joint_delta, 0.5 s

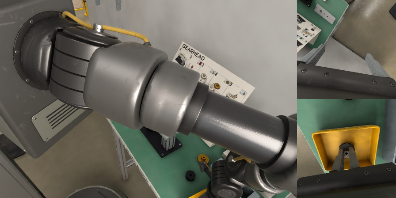R joints 60 81 -124 114 -29 -26 -137, 211 -505 851, 0 0 -100, 92 -40 0, 14. L joints 117 18 -110 81 -84 27 150, 582 188 1256, 0 0 -100, 0 100 0, 110. Torso joints 897. Base. Camera -93 -473 1554, 61 41 -68, 55 -83 0

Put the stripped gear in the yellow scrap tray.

R488489497487517502496486
